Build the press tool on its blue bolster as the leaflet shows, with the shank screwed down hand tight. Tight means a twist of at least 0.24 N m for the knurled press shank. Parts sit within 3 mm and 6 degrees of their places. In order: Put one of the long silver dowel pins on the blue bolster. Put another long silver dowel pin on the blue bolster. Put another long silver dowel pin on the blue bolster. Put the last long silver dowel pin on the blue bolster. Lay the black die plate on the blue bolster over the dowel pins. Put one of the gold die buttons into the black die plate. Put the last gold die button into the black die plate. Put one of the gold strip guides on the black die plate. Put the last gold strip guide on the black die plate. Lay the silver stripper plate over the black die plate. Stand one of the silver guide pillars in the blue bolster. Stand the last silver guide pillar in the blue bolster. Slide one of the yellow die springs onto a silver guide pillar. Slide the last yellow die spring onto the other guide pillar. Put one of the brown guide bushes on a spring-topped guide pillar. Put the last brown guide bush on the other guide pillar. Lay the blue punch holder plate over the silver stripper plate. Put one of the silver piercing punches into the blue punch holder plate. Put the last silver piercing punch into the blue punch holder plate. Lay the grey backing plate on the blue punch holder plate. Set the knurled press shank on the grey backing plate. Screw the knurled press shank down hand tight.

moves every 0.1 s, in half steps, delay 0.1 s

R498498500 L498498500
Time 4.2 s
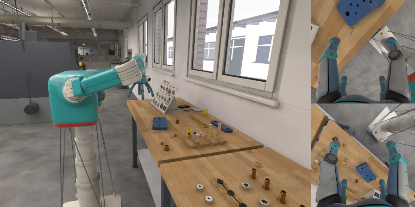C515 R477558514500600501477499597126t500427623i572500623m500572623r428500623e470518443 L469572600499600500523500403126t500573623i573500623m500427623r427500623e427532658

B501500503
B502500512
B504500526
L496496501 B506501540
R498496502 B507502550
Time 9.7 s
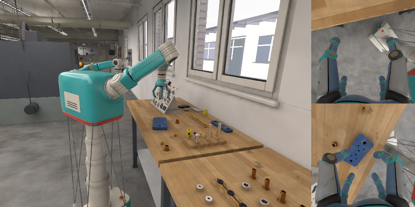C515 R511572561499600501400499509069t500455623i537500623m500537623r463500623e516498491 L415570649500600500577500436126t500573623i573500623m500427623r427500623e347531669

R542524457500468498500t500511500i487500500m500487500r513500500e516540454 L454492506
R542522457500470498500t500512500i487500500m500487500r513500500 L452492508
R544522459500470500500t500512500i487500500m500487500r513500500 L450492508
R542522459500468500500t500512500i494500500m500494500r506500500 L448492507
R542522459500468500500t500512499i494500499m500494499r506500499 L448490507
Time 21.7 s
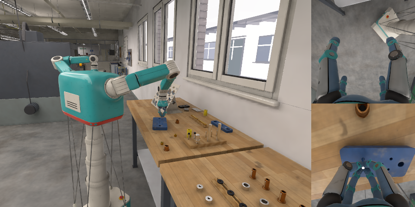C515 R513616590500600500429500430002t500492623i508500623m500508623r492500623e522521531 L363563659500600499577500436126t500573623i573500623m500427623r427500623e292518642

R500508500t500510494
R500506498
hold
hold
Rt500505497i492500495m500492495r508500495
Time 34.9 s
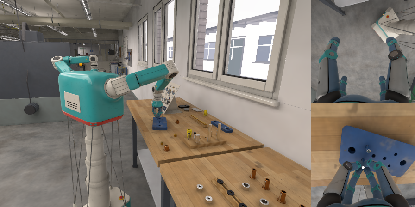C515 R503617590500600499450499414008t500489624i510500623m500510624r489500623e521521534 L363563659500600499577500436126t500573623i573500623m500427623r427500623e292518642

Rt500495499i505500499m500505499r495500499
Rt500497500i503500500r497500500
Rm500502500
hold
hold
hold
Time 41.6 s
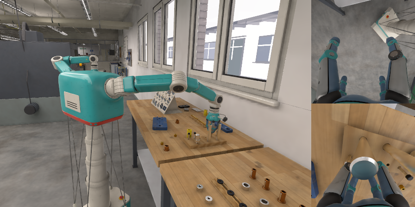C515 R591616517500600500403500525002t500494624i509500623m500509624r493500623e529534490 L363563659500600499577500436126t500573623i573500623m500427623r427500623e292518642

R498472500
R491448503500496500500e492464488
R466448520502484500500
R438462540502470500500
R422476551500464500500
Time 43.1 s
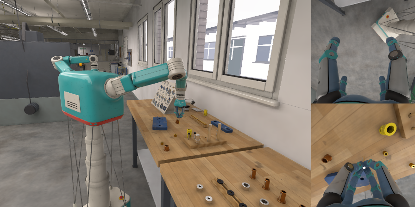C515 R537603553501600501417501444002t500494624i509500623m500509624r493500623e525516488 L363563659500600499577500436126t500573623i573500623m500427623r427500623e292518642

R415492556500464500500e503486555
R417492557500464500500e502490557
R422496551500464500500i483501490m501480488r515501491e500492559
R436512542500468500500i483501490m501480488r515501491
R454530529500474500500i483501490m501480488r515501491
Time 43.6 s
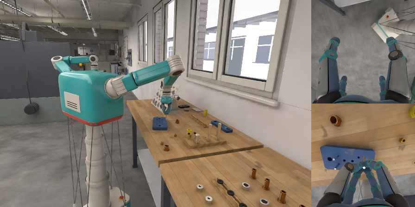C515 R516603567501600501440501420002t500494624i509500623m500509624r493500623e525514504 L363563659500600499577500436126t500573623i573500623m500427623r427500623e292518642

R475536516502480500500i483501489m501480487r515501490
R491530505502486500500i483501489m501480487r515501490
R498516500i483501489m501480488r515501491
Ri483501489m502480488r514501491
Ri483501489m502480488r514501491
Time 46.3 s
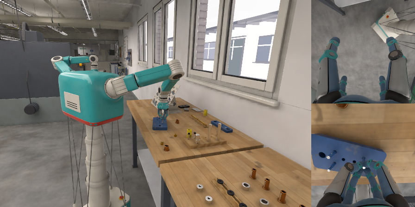C515 R513615570498600499449498414002t500494624i509500622m500509624r493500623e527520512 L363563659500600499577500436126t500573623i573500623m500427623r427500623e292518642

R498508500i483502489m502480487r514502491
R500508500t501511494i483502489m502480488r514502491
R500506498t501511494i483502489m502480488r514502491
R500502498t501511494i483502489m502480488r514502491
Rt501511494i483502489m502480488r514502492
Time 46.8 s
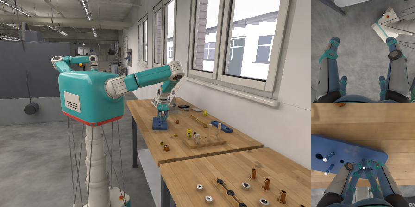C515 R513617570498600499449498414002t500494624i509500622m500509624r493500623e527521513 L363563659500600499577500436126t500573623i573500623m500427623r427500623e292518642

Rt501511494i483502489m502480488r514502492
Rt501511494i483502489m502480488r514502492
Rt501509495i487502492m502484491r511502493
Rt500503499i495501498m501494498r504501498
Rt500499500i501500500m500501500r499500500
Rt500498500i502500500m500502500r498500500
Rt500497499i503500499m500503499r497500499
Rt500496499i504500499m500504499r496500499
R498498500t500494499i506500500m500504499r495500500
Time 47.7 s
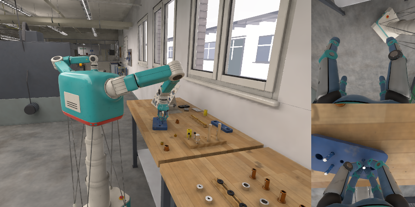C515 R513617570498600499449498414008t500491623i512500622m500512624r491500623e527521513 L363563659500600499577500436126t500573623i573500623m500427623r427500623e292518642

Ri503500501m500502500
Ri500500501m500501500
hold
hold
hold
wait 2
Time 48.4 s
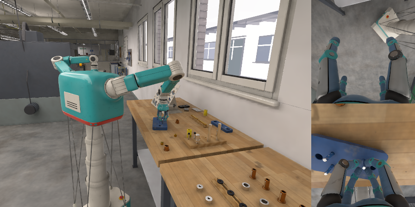C515 R513617570498600499449498414016t500485623i514500623m500515624r486500623e527521513 L363563659500600499577500436126t500573623i573500623m500427623r427500623e292518642

R500474498
R505452495t500498500i503500500m500502499r497500500
R530450481500502498500e496474465
R557462465500506498500m500502500
R577478453500508498500
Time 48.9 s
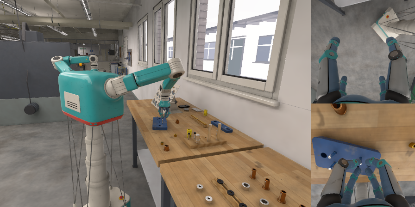C515 R520608566499600499447499415019t500484623i516500623m500516623r484500623e526517505 L363563659500600499577500436126t500573623i573500623m500427623r427500623e292518642

R585490446501508496500
R589494444501506496500
R588494446501506496500
R588494446501508496500e495504459
R588494446501508496500e495502469
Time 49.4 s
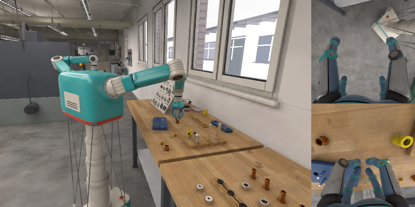C515 R546607550502600500441501419020t500483623i517500623m500517623r483500623e526519490 L363563659500600499577500436126t500573623i573500623m500427623r427500623e292518642

R588492446501506494500
R587494444501508494500
R587494446503508496500
R588494446503506496500
R588494446501506496500
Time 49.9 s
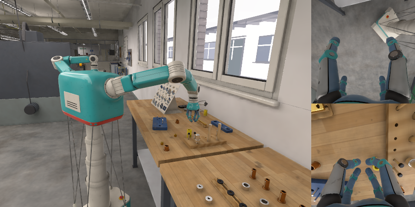C515 R569606537506600501436505423020t500483623i517500623m500517623r483500623e526522484 L363563659500600499577500436126t500573623i573500623m500427623r427500623e292518642

R587492446501508496500
R582494449503508496500
R577494455503506494500
R566494461501504496500
R553494466501504496500
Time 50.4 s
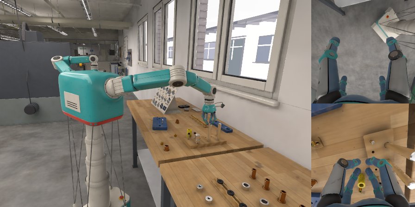C515 R591605524509600502432507427020t500483623i517500623m500517623r483500623e528527487 L363563659500600499577500436126t500573623i573500623m500427623r427500623e292518642

R539496476
R527496482500502498500
R514496490
hold
hold
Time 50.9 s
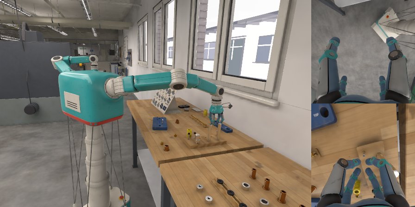C515 R597604520510599502431509428020t500483623i517500623m500517623r483500623e529531489 L363563659500600499577500436126t500573623i573500623m500427623r427500623e292518642

hold
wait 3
R504510499
R511524498
R512530500
R510532500
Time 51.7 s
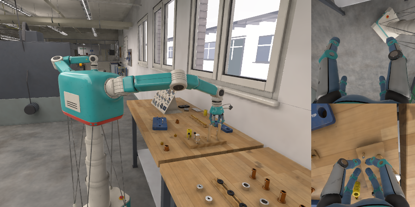C515 R599609520510599502431508428020t500483623i517500623m500517623r483500623e530534492 L363563659500600499577500436126t500573623i573500623m500427623r427500623e292518642

R506528499
R502524498
R500520498
R500514498
R500506500
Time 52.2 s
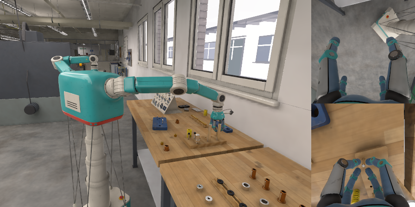C515 R600616520510599502431508428020t500483623i517500623m500517623r483500623e530539495 L363563659500600499577500436126t500573623i573500623m500427623r427500623e292518642

hold
hold
Rt500503500i496500500m500496500r504500500
Rt500504500i495500500m500495500
Rt500504500m500495500r505500500
Rt500504500i495500500m500494500r505500500
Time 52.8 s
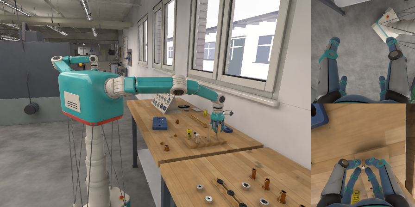C515 R600616520510599502431509428013t500487623i513500623m500513623r487500623e530540495 L363563659500600499577500436126t500573623i573500623m500427623r427500623e292518642

Rt500504500i495500500m500494500r505500500
Rt500504501i495500500m500494500r505500500
Rt500504501i495500500m500494500r505500500
Rt500501499i498500499m500497498r502500499
Rt500505496i492500495m500491494r508500495
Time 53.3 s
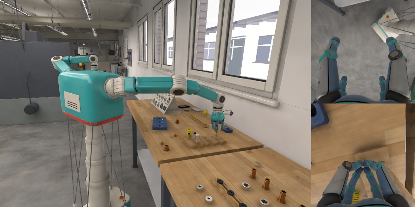C515 R600616520510599502431509428005t500490624i509500624m500509625r490500624e530539495 L363563659500600499577500436126t500573623i573500623m500427623r427500623e292518642

Rt500509493i486500491m500485490r514500491
Rt500512493i483500490m500482489r517500490
Ri484500490m500483490r516500490
hold
Rm500484490
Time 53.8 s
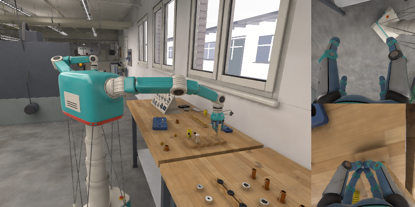C515 R600616520510599502431508428003t500491623i508500623m500507623r492500623e531540495 L363563659500600499577500436126t500573623i573500623m500427623r427500623e292518642

hold
R498494500
R498474500e498478500
R496448499
R481428503500502500500
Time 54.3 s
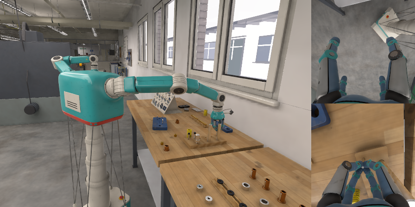C515 R600609520510599502431509428003t500491623i508500623m500507623r492500623e530535494 L363563659500600499577500436126t500573623i573500623m500427623r427500623e292517642

R461422505
R433442511
R410470517
R399488521
R395496522
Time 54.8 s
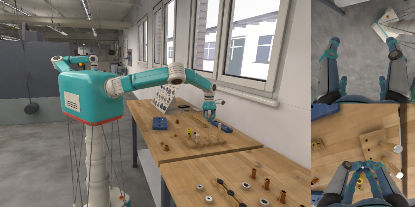C515 R581599524511599502430509429003t500491623i508500623m500507623r492500623e524521478 L363563659500600499577500436126t500573623i573500623m500427623r427500623e292518642

R394500524500502500500
R396502529
R397500533
R400500537
R403500542
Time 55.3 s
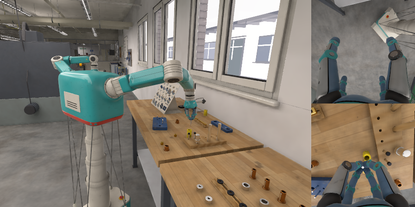C515 R553599532511599502430509429003t500491623i508500623m500507623r492500623e520519469 L363563659500600499577500436126t500573623i573500623m500427623r427500623e292518642

R406500549e505488519
R407500555e512484539
R410500560500502500500e515486551
R416500563e517486564
R419500567
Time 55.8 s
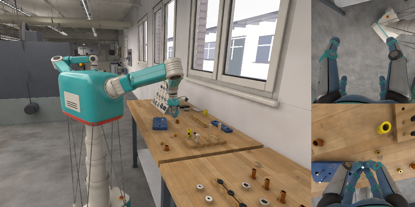C515 R528600547511599502429509430003t500491623i508500623m500507623r492500623e523515481 L363563659500600499577500436126t500573623i573500623m500427623r427500623e292518642

R421500571
R423502572
R428502567e504490594
R433506559e498492591
R449520546i485499491r515499491
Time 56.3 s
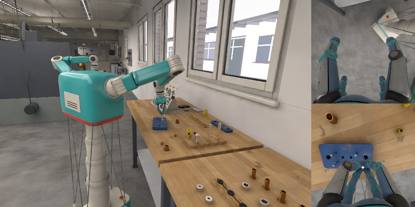C515 R508601566511599502429509430003t500491623i508500623m500507623r492500623e525513506 L363563659500600499577500436126t500573623i573500623m500427623r427500623e292518642

R466534531502500498500
R483536515
R493528503500500500500
R498514500i485499491r515499491
Ri485499491r515499491
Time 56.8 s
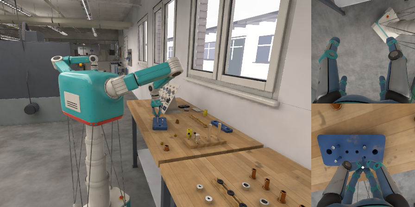C515 R503610570511599502429509430003t500491623i508500623m500507623r492500623e525517515 L363563659500600499577500436126t500573623i573500623m500427623r427500623e292518642

R500498498i485499491r515499491
Ri485499491r515499491
Ri485499491r515499491
Ri485499491m500484491r515499491
Ri485499491r515499491
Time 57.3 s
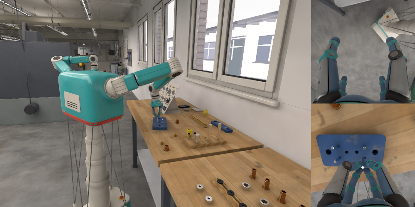C515 R503610570511599502429509430003t500491623i508500623m500507623r492500623e525517515 L363563659500600499577500436126t500573623i573500623m500427623r427500623e292518642

Ri485499491r515499491
Ri485499490m500484490r515499490
Ri485499491r515499491
Ri485498491r515498491
Ri485498491r515498491
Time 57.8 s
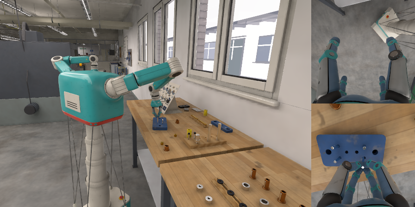C515 R503610570511599502429509430003t500491623i508500623m500507623r492500623e525517515 L363563659500600499577500436126t500573623i573500623m500427623r427500623e292518642

Ri485498491r515498491
Ri485498491r515498491
R496500497500500502500i485498491r515498491
R497504495497500506500i485498491r515498491
R499508496497500508500i485498491r515498491
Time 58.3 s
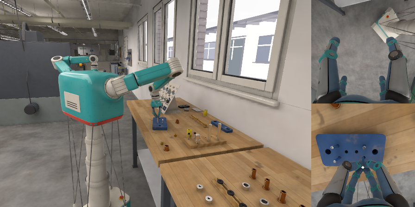C515 R503610570509600501429507430003t500491623i508500623m500507623r492500623e526517515 L363563659500600499577500436126t500573623i573500623m500427623r427500623e292518642

R498508498i485498491r515498491
R498508498500500502500i485498491r515498491
R498508498i485498491r515498491
R498508500i485498491r515498491
R500508500t500511493i485498491r515498491
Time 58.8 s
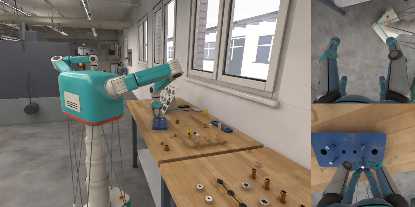C515 R502613569507600500429505430003t500491623i508500623m500507623r492500623e526519515 L363563659500600499577500436126t500573623i573500623m500427623r427500623e292518642

R500508500i485498491r515498491
R500508500i485498491r515498491
R498508500i485498491r515498491
R498508498i485498491r515498491
R500508498i485498491r515498491
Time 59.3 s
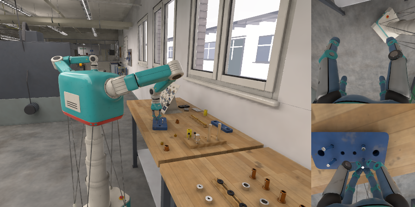C515 R502616569507600500429505430003t500491622i508500623m500507623r492500623e526521516 L363563659500600499577500436126t500573623i573500623m500427623r427500623e292518642

R500506500i485498491r515498491
R500502500i485498491r515498491
Rt500511494i485498491r515498491
Ri485498491r515498491
Ri485498491r515498491
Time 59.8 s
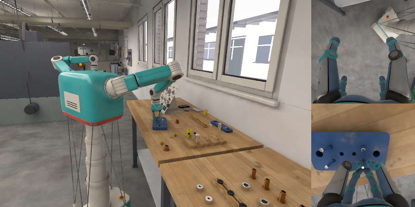C515 R503617570507600500429505430003t500491622i508500623m500507623r492500623e527522517 L363563659500600499577500436126t500573623i573500623m500427623r427500623e292518642

R500498500i485498491r515498491
Ri485498491r515498491
Ri485498491r515498491
Ri485498491r515498491
Ri485498491r515498491
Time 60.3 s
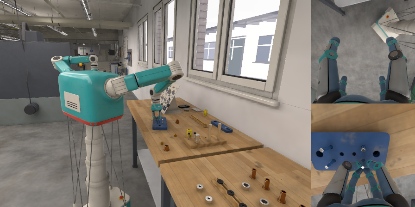C515 R503617570507600500429505430003t500491622i508500623m500507623r492500623e527522517 L363563659500600499577500436126t500573623i573500623m500427623r427500623e292518642

Ri485498491r515498491
Ri485498491r515498491
Ri485498491r515498491
Ri486498492m499485491r514498492
Rt500505497i493499496m500492496r507499496
R498500500t500499500i501500500m500501500r499500500
Rt500498500i502500500m500501500r498500500
Rt500497500i503500500m500503500r497500500
R500500498t500497500i503500500m500503500r497500500
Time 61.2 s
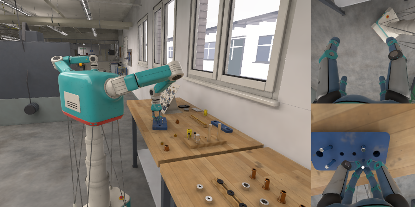C515 R502617570507600500429505430006t500489623i510500623m500509624r490500623e527522517 L363563659500600499577500436126t500573623i573500623m500427623r427500623e292518642

hold
Rt500499500i502500500m500504500r498500500
Rt500499500i502500500r498500500
hold
hold
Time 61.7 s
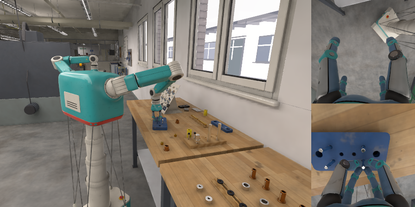C515 R503617569507600500429505430014t500486623i513500623m500514624r487500623e527522517 L363563659500600499577500436126t500573623i573500623m500427623r427500623e292518642

hold
hold
hold
R498476500
R500452498500502500500t500495500i505500500m500504499r495500500
R511432494500504500500t500487500i513500500m500513499r487500500
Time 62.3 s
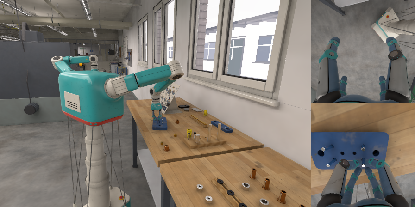C515 R503613569507600500428505431016t500485623i515500623m500515623r485500623e526519515 L363563659500600499577500436126t500573623i573500623m500427623r427500623e292518642

R522422488500508502500t500480500i521500500m500521500r479500500
R536416482500510502500t500475500i526500500m500526500r474500500
R543416477500510502500t500473500i528500500m500528500r472500500
R542420479500510502500t500474500i528500500m500528500r472500500e488470441
R540428481500510500500
